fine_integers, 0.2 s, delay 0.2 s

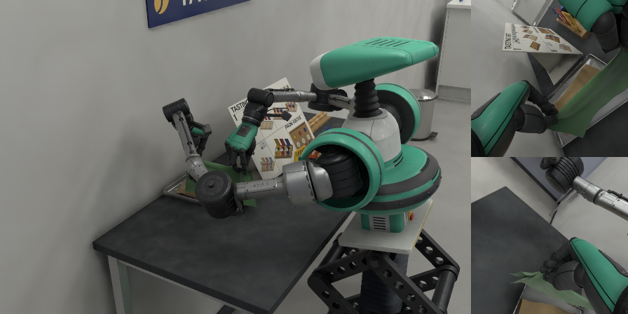R 404 53 987, 7 -1 -100, 8 100 -1, 0, tips 13 42 124, 24 49 125, 2 49 125, -10 43 56, -22 42 51. L 586 39 987, 22 -2 -97, 9 100 0, 0, tips 15 -39 125, 23 -49 125, 8 -50 126, -10 -42 56, -22 -42 51. Base. Camera -282 1267 1676, 46 -78 -42, -87 -49 -3
40393,5301,98700,1149,30660,-121,0,1282,4200,12430,2399,4870,12515,172,4926,12508,-994,4324,5572,-2183,4170,5059,58569,3912,98695,1281,29122,-83,0,1509,-3899,12538,2276,-4936,12542,829,-4979,12617,-1037,-4240,5616,-2192,-4187,5100,0,0,0

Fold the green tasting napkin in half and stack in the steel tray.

42924,1617,98675,1558,30503,-171,0,1728,6503,11421,2062,3829,12053,458,3888,11924,-1032,4281,5572,-2139,4152,5088,61186,-666,98841,1697,28700,-192,0,1706,-6492,11486,1990,-3748,12043,444,-3774,11912,-1048,-4194,5629,-2132,-4151,5089,7,0,1
